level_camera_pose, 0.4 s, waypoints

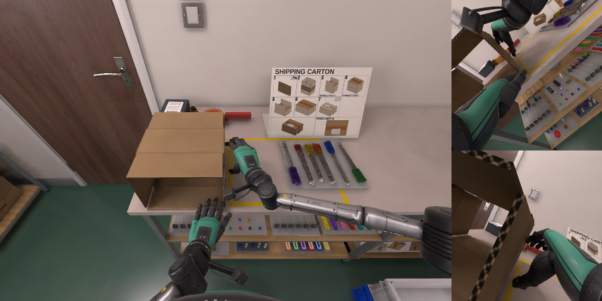R 16 501 439, -38 70 61, -10 -68 73, 83, tips 15 -2 125, 21 95 126, 4 96 125, -13 96 122, -27 95 107. L -37 603 207, 3 98 20, -15 20 -97, 28, tips 55 -104 74, 27 -141 100, 4 -153 102, -18 -145 97, -40 -121 88. Base. Head 0 45. Camera 1417, 0 73 69, 100 0 0
R504625360462570561490432573083t500500500i500500500m500500500r500500500l500500500 L491651302503598520485520403028t500500500i500500500m500500500r500500500l500500500 B500500500 E500500

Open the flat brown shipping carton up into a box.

R504625360462570561490432573084i500500499l499502499 L491651302503598520485521403028i500497496r500501501l500501500
